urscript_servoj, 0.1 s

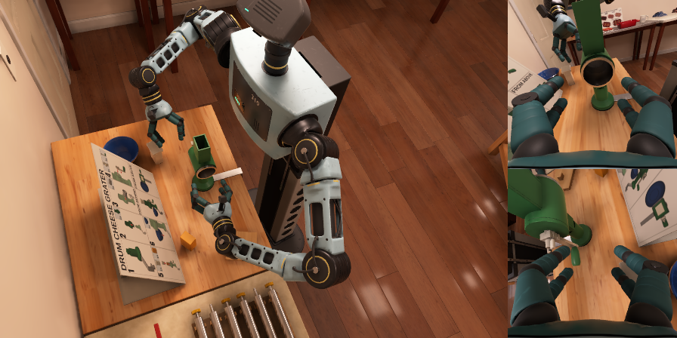R joints -26 57 3 129 89 -75 51, 291 -191 140, -7 65 -76, 88 -31 -35, 60, tips 19 -38 131, 19 38 131, -19 38 131, -19 -38 131. L joints 43 63 -94 112 -21 41 134, 270 44 144, -18 -96 -20, -96 22 -20, 79, tips 18 48 131, 19 -47 131, -19 -47 132, -19 47 130. Torso joints 842. Base. Camera 548 602 1301, -33 -41 -85, -86 51 8
servoj([-0.4551, 0.9964, 0.0603, 2.2508, 1.5586, -1.3027, 0.8872]) # right
rq_move(119) # right
set_thumb([0.019, -0.038, 0.131]) # right
set_index([0.019, 0.038, 0.131]) # right
set_middle([-0.019, 0.038, 0.131]) # right
set_ring([-0.019, -0.038, 0.131]) # right
servoj([0.7560, 1.1012, -1.6340, 1.9589, -0.3702, 0.7110, 2.3305]) # left
rq_move(75) # left
set_thumb([0.018, 0.048, 0.131]) # left
set_index([0.019, -0.047, 0.131]) # left
set_middle([-0.019, -0.047, 0.132]) # left
set_ring([-0.019, 0.047, 0.130]) # left
set_torso([0.842])
set_base([0.000, 0.000, 0.0000])

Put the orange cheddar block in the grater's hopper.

servoj([0.0171, 1.0336, -0.3545, 2.3217, 1.1685, -1.5243, 0.9740]) # right
rq_move(118) # right
set_middle([-0.019, 0.039, 0.131]) # right
servoj([0.9939, 1.1699, -1.7055, 2.0862, -0.8331, 0.6162, 2.3506]) # left
set_thumb([0.018, 0.047, 0.131]) # left
set_ring([-0.019, 0.047, 0.131]) # left
set_torso([0.841])
set_base([0.000, 0.000, -0.0003])
